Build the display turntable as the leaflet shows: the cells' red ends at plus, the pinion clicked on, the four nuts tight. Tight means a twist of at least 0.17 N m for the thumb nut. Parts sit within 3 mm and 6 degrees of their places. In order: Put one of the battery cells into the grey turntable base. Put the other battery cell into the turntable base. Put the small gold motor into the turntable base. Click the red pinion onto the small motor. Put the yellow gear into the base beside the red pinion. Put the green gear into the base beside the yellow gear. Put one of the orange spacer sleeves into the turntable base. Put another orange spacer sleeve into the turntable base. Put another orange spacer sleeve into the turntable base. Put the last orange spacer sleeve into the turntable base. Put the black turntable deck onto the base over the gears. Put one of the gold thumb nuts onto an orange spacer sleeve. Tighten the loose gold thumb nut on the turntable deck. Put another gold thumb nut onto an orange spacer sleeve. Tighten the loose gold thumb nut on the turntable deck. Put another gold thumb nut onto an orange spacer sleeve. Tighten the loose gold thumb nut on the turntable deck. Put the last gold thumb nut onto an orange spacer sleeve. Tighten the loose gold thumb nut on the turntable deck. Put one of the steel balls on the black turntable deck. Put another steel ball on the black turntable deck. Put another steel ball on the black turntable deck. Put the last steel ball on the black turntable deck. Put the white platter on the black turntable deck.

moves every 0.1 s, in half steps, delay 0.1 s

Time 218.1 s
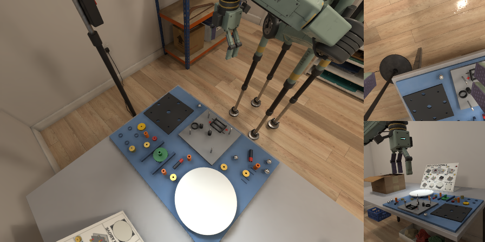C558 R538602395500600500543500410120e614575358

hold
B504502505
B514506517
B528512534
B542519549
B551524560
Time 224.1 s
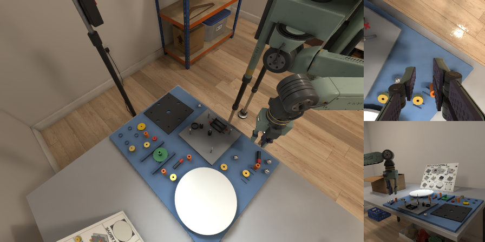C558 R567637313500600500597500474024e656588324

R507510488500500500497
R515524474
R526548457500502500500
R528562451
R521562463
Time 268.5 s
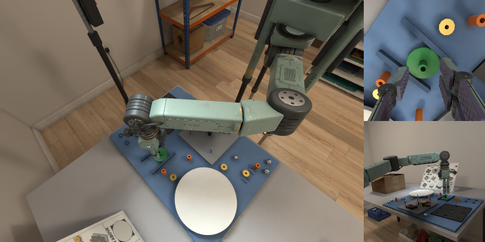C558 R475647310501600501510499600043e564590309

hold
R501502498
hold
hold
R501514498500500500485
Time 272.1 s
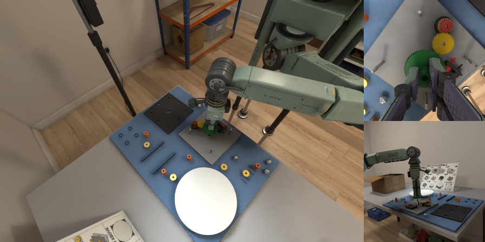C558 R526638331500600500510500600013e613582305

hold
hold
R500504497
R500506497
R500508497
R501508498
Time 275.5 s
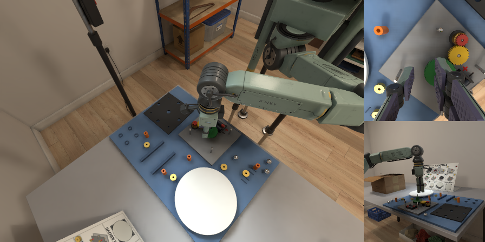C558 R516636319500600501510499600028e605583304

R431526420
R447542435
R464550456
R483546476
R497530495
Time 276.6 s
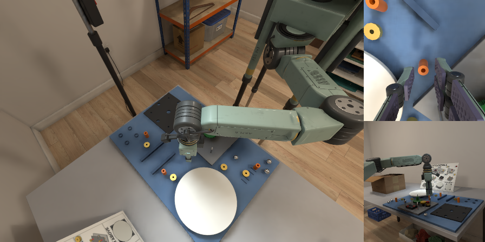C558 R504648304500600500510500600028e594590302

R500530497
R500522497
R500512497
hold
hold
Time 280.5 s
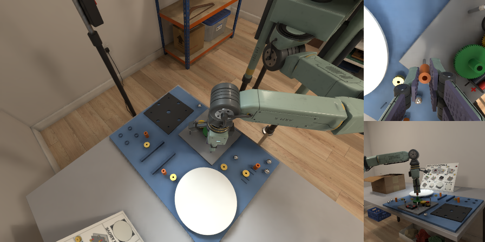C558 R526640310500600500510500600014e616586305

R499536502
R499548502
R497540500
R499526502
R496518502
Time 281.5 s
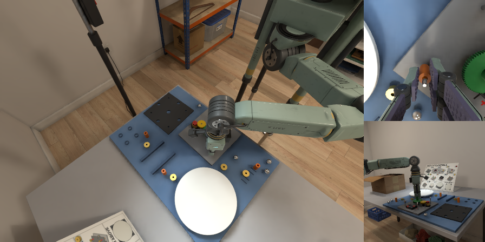C558 R525650310500600500509500600016e615591304

hold
hold
hold
hold
R501492498
R501476498
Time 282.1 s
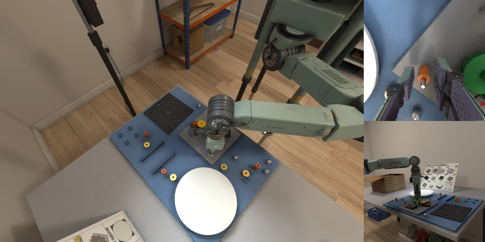C558 R525650310500600500509500600028e615590304

R512452494
R528428487
R561438474
R597472464
R620502457
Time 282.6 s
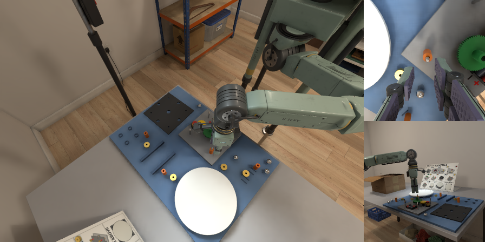C558 R534637307500600500510500600028e627586308

R623514454
R617522452
R606536454
R580544466
R541544484
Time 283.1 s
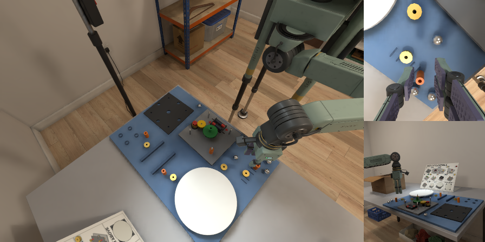C558 R563643295500600500509500600028e651593318

R514536496
hold
hold
hold
hold
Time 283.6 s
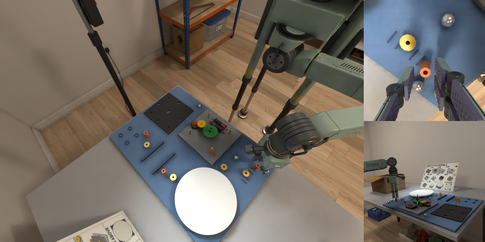C558 R566648294500600500510500600028e653596319

R503510500
R504520501
R504524501
R502520501
R502512501
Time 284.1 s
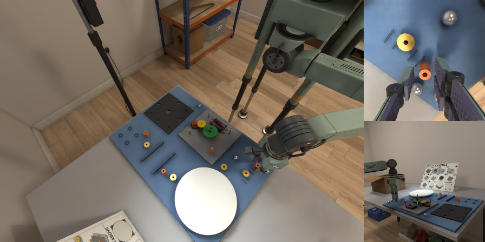C558 R567652294500600500510500600028e653598319

hold
hold
R500500500500500500480
hold
hold
hold
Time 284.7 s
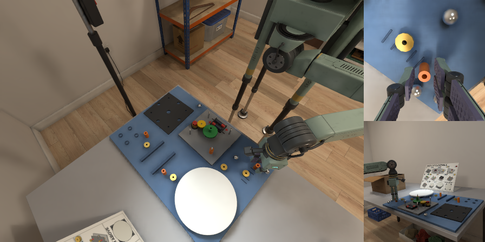C558 R567653294500600500509500600021e654598319

hold
hold
R500498500
R500482500
R499460502
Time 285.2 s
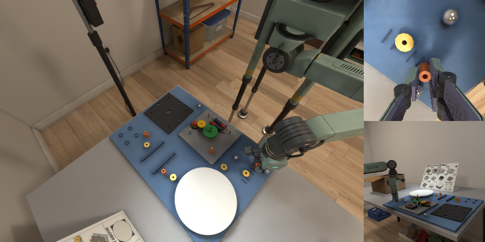C558 R567653294500600500509500600014e654597320

R492428514
R479408529
R462420561
R445450592
R435474614
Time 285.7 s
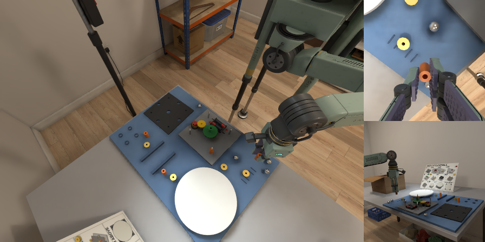C558 R562635303500600500509500600014e648586318

R435488617
R440500608
R448510592
R469522555
R491528524
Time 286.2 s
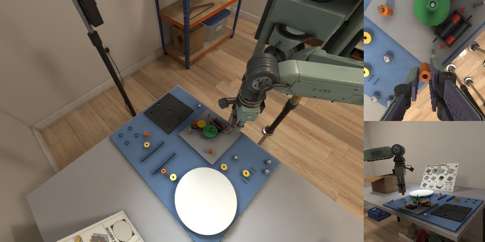C558 R547633329501600499510501600014e635579313

R502520504
hold
hold
hold
R500500497
R501502496
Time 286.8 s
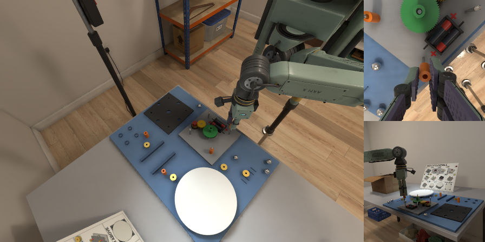C558 R547637330500600500509500600014e635580313

hold
hold
hold
R500502500
R502506501
R502508501
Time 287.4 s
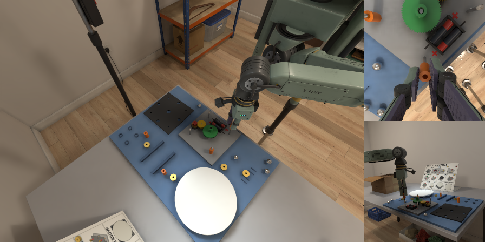C558 R547637329500600500509500600014e636581313

R503508500
hold
hold
hold
R499508502
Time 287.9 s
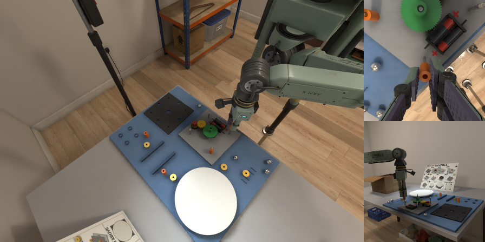C558 R548638330500600500510500600014e636581313

R500518503
R502530501
R503538500
R501540498
R501536498
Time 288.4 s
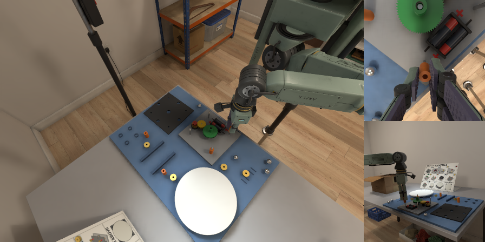C558 R547646330500600500509500600014e636584312

R500526500
R502518501
hold
hold
hold
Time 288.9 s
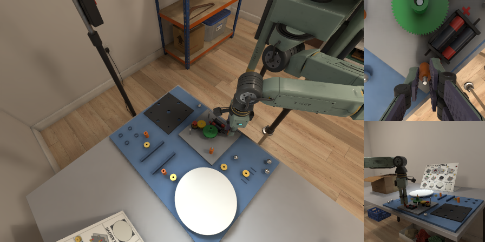C558 R547650329500600500509500600014e636586311

R502500501500500500514
hold
hold
hold
hold
hold
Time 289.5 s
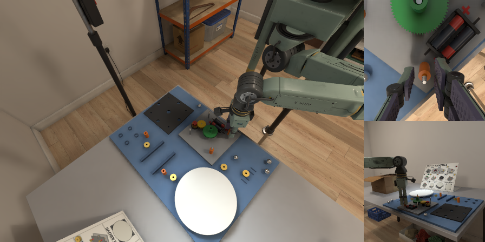C558 R548650330500600500509500600028e636586311

R499492502
R499478502
R494452498500502500500
R485426490
R459430475500504500500
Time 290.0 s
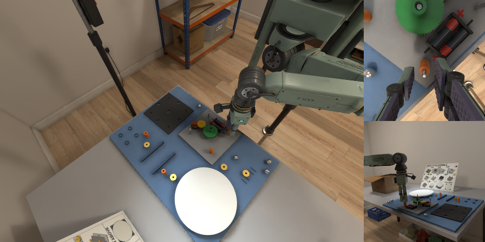C558 R546641329500600500510500599028e635582312

R424462458500504500500
R397492444500506500500e399502466
R386504438500506500500
R386506438500506500500
R387506436497506500500
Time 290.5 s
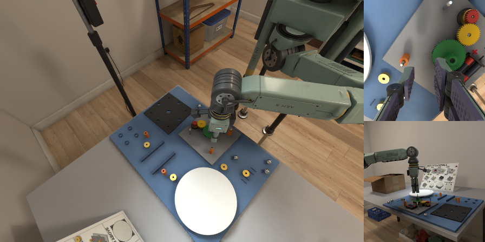C558 R522636315501600501515499599028e611581305

R390506436497506500500
R387508433498506503500
R386508435498506503500
R386508435498506503500
R393518438499506502500
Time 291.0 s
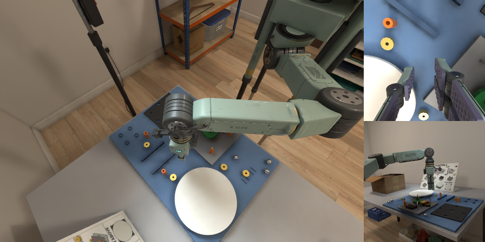C558 R493638299500600501520499598028e583585305

R410538446497506500500
R437548463
R470546484496502502500
R489532494
R498516499
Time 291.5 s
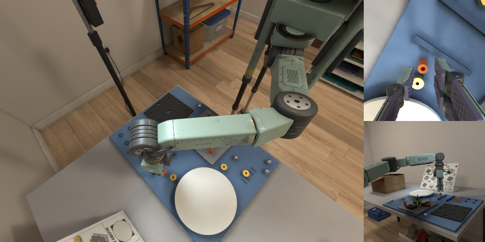C558 R480647291501600500523500597028e568591307

hold
hold
hold
R503512500
R503522500
R503528500
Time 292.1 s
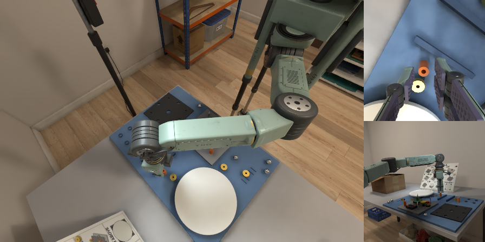C558 R480649291500600500523500597028e569592307

R501524498
R501516498
R500506500
hold
hold
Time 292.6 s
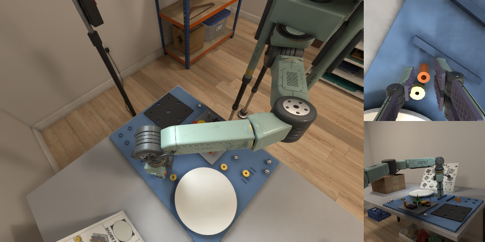C558 R480653291500600500523500597028e569594307

hold
R500500500500500500481
hold
hold
hold
hold
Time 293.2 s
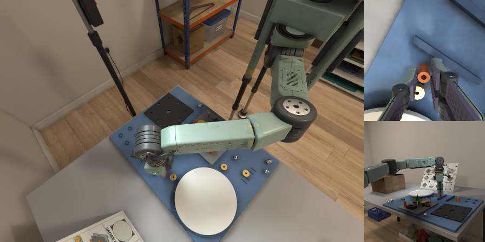C558 R480653291500600500523500597014e569594307

hold
R500498500500500500494
R498486499
R501468498
R508438506
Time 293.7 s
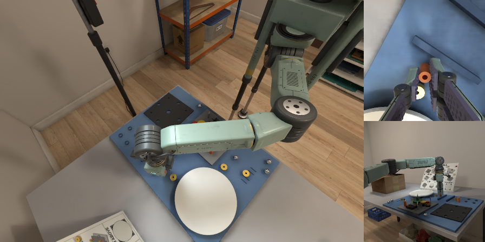C558 R480651291500600500523500597014e569593307

R518418519
R536420549
R552440577
R562464595
R565480602
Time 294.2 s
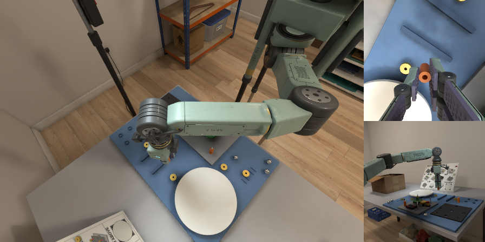C558 R488634302500600499523501597014e580582306

R566490603
R566494603
R560502591
R551514574
R529524544
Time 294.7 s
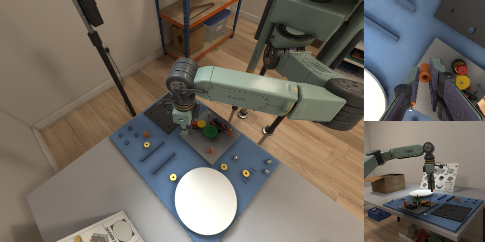C558 R504633327500600498523502597014e592578306

R510526516
R499516502
hold
hold
hold
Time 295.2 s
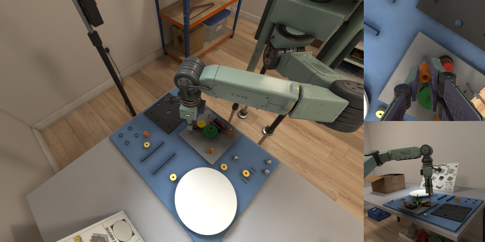C558 R506636331500600500523500597014e593579306

R499504502
R497508500
R497510500
R499510502
hold
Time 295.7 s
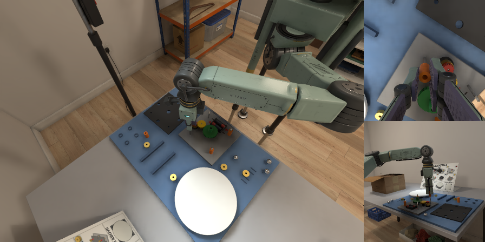C558 R506638331500600500523500597014e592580305

hold
hold
R500508500
R500518500
R500530500
R500536500
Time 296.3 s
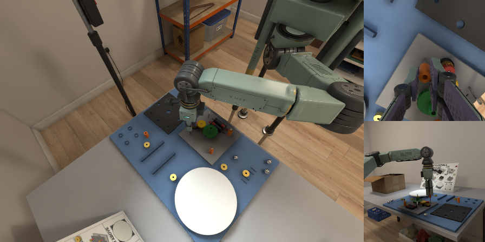C558 R506641331500600500523500597014e592581305

R500548500
R499546502
R499526504
R499516504
R499510504
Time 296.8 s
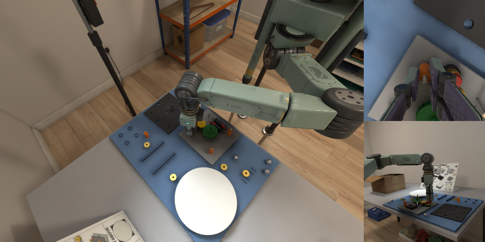C558 R506649331500600499523501597014e592585304

R499506504
hold
hold
R499502504502502501514
hold
hold
